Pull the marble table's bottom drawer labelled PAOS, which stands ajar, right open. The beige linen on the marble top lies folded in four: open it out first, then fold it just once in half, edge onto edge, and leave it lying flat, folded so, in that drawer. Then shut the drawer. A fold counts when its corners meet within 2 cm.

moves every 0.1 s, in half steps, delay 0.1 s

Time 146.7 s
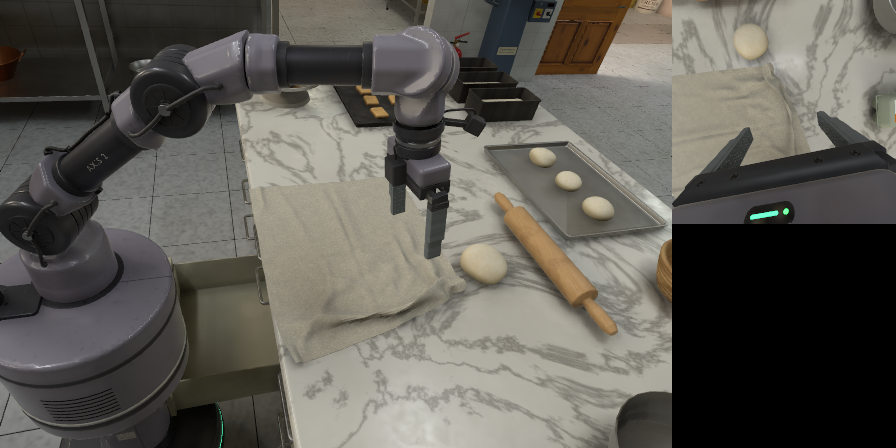C541 R541613381516599498533493406110e453563387

R497500497
R498502499
hold
hold
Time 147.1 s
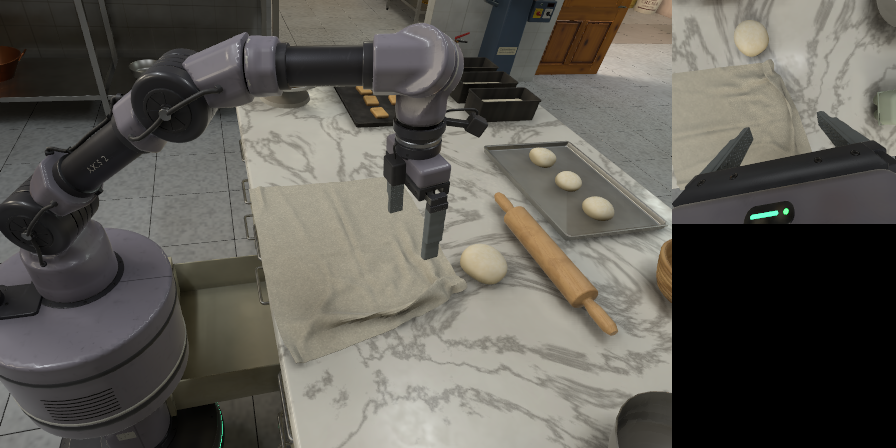C541 R540612380514599500533495406110e454564385

hold
R510512503501500498491
R520526503504500495466
R538548506507502490500
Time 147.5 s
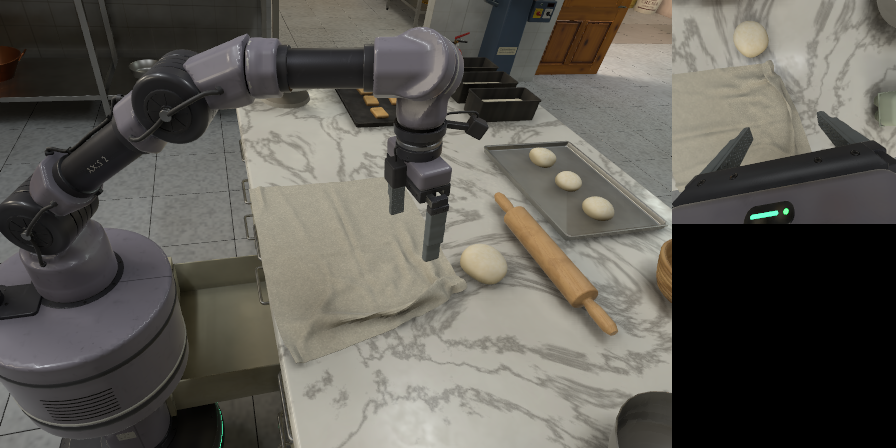C541 R542614380515599500533495406109e454565385

R552564506508502486460
R560574508509502484471
R562578509509504482463
R562578507510504480500
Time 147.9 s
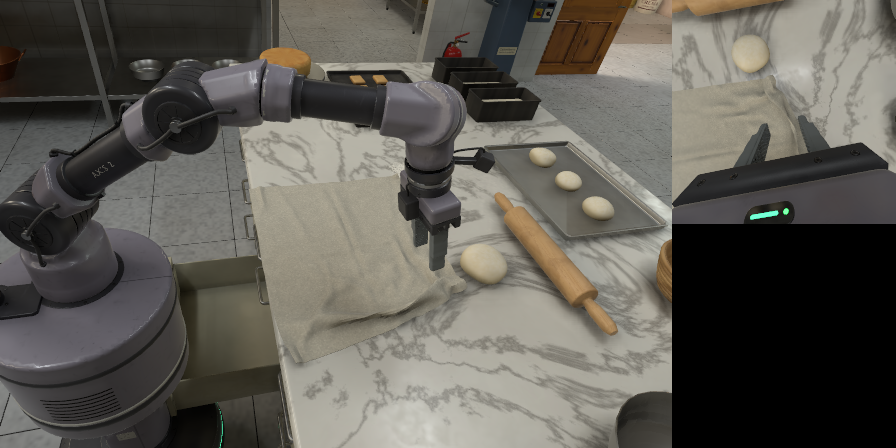C541 R553628382524597505531498405040e457568384

R562578507510502480471
R558580508509502482500
R552580506507502483500
R532576503504502487500
